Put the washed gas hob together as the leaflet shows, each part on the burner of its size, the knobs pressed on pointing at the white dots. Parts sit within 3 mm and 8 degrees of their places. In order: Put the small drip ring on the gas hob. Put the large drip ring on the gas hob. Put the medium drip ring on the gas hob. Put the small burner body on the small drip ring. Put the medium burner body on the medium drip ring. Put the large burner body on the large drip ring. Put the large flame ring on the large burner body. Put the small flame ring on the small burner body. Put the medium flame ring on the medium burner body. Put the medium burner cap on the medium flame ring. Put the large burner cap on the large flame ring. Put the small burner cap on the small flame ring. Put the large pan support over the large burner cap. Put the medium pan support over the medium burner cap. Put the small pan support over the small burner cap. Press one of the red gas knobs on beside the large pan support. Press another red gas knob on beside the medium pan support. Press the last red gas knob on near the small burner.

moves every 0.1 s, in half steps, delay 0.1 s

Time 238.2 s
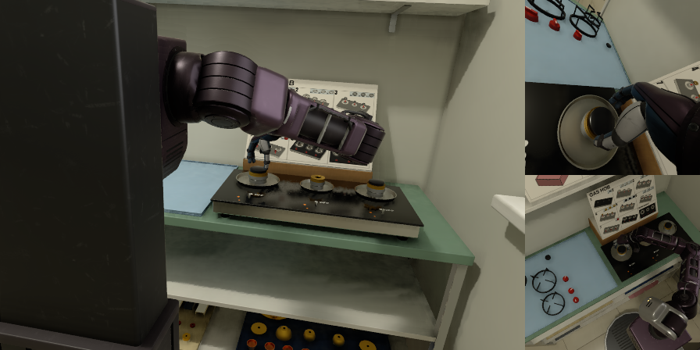C519 R503578494499600501441499580060t513503604i520576605m505576605r492534555l482533550e553540420

hold
hold
hold
B503507506
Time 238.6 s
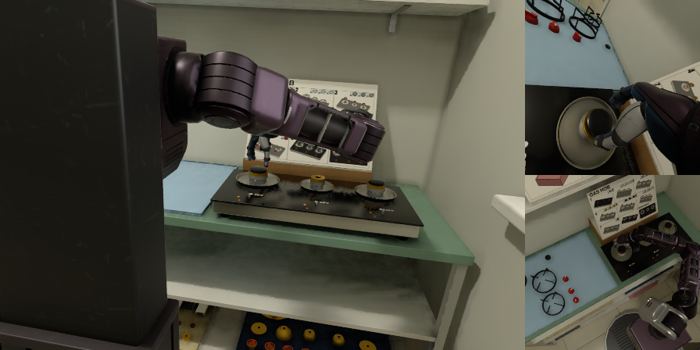C519 R503577494499600500441499580060t513503604i520576605m505576605r492534555l482533550e553539420

B507519516
R493500501499500498500 B512532527
R487500506 B516543537
B519553545
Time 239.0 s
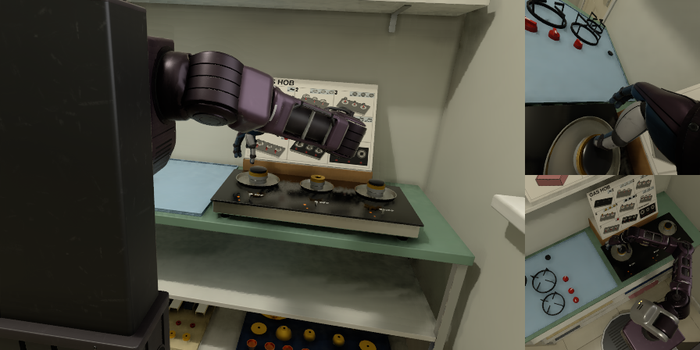C519 R488576501499600500436499577060t513503604i520576605m505576605r492534555l482533550e545539428

B521559550
B521560551
R502498496 B521559551
B519553546
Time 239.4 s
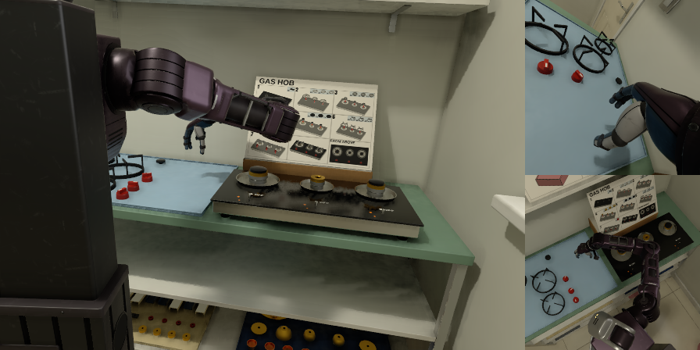C519 R445577518500600500426500567060t513503604i520576605m505576605r492534555l482533550e514539453

B516545539
B512534529
B508520517
hold
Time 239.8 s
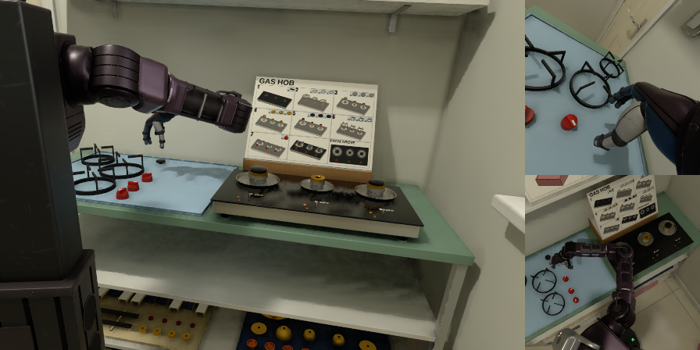C519 R413577526500600500419500559060t513503604i520576605m505576605r492534555l482533550e486539469

hold
hold
hold
hold
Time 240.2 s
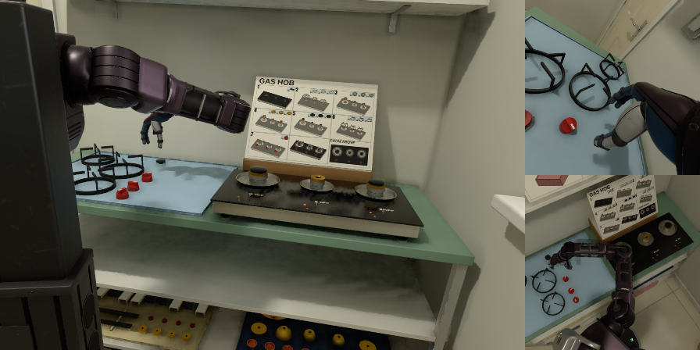C519 R414576526499600500419499559060t513503604i520576605m505576605r492534555l482533550e484539471

hold
hold
hold
R498500507500506500500t500501500i500499500m500499500
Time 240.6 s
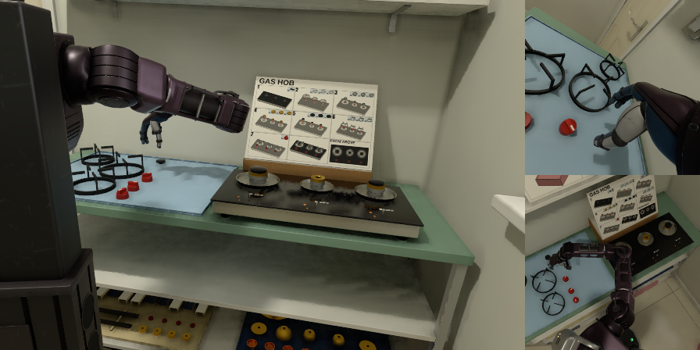C519 R413576526500600500419500559060t513503604i520576605m505576605r492534555l482533550e483539471

R495500517500512500500t500502500i499500500
R493500529500518500500t500507500i500497500m500497500r500500499
R495502538502524499500t500501500i499500500m501500500r499500500
R494506549502532499500t500505500i500497500m500497500
